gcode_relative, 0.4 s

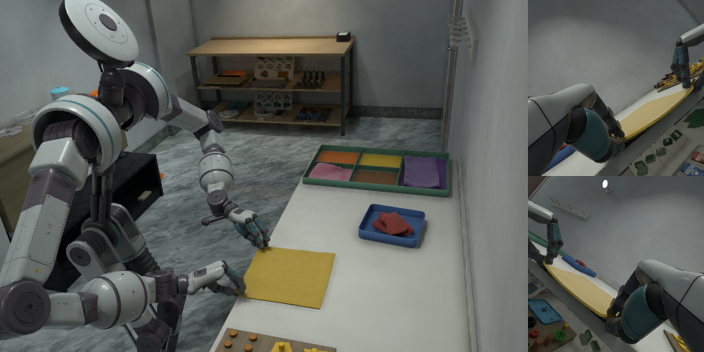R 451 -166 27, 64 27 -72, 67 26 70, 2, tips 24 38 154, 30 60 154, 6 62 154. L 474 71 28, 60 -37 -71, -61 37 -70, 0, tips 21 -46 153, 30 -63 154, 6 -62 154. Base. Camera 842 -1306 1024, -21 87 -45, 98 20 -7

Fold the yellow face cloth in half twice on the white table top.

T1 G91 G1 X23.5 Y-1.6 Z22.8 A0.6 B6.6 C0.2 S0.0
T1 M100 (thumb) 0.2 2.1 0.0
T1 M100 (index) -0.3 -1.1 -0.1
T1 M100 (middle) 0.0 -1.2 0.2
T2 G91 G1 X22.4 Y-1.0 Z24.4 A0.7 B6.5 C0.1 S0.0
